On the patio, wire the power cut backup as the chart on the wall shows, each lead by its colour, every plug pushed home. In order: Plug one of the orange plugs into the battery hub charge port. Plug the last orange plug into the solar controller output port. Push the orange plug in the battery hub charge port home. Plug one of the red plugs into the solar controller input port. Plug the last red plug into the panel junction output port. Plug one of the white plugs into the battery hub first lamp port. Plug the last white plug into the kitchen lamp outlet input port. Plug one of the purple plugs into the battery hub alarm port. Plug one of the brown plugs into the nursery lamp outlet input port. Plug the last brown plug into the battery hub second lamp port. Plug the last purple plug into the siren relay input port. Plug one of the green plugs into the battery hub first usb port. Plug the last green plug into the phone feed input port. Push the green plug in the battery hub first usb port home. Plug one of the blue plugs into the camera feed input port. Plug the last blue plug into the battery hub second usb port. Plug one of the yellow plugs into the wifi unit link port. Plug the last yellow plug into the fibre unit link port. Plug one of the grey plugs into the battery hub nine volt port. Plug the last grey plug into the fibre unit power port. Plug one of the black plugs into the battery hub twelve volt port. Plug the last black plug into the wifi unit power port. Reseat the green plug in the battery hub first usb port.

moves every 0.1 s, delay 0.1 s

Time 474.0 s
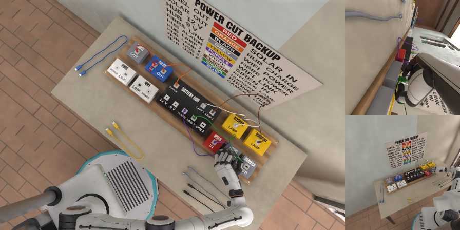C581 R571803253547541578417493555013t524542655i525591657m509562605r486557593l469556583e485716186

R497498496l501499501
R495497495
R493498493
R491497490
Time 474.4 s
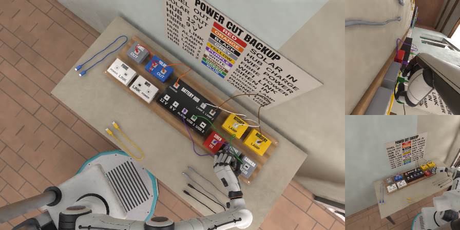C581 R570802251548541578417493555012t524543654i525591657m509562605r486557594l470555584e485714185

R490495488
R489493487
R488491485
R491493488
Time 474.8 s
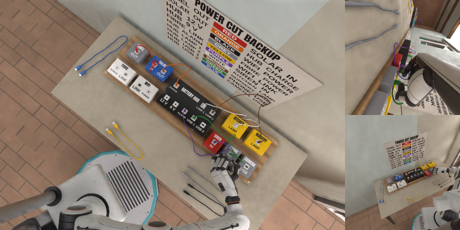C581 R566799246548541578417493555012t524543654i525591657m509562605r486557594l470555584e482709183

R495497495
hold
hold
R500501500
R498499500i500499499
